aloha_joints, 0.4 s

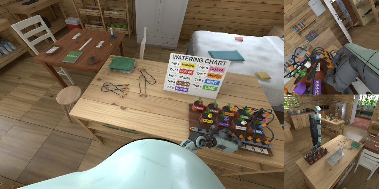R joints 40 -4 105 -54 -43 135, 457 -457 880, 77 -56 -31, -60 -80 -3, 3, tips 27 40 127, 25 71 131, 8 54 76, -14 52 67. Torso joints 602. Base. Camera 102 19 1574, 59 15 -79, 25 -97 0
[0.696, -0.067, 1.828, -0.936, -0.757, 2.360, 0.03, 0.027, 0.040, 0.127, 0.025, 0.071, 0.131, 0.008, 0.054, 0.076, -0.014, 0.052, 0.067, 0.602, 0.000, 0.000, 0.000]

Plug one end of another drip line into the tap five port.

[0.697, -0.073, 1.836, -0.935, -0.756, 2.358, 0.15, 0.022, 0.030, 0.129, 0.023, 0.078, 0.130, 0.008, 0.054, 0.084, -0.014, 0.048, 0.076, 0.602, 0.000, 0.000, 0.000]
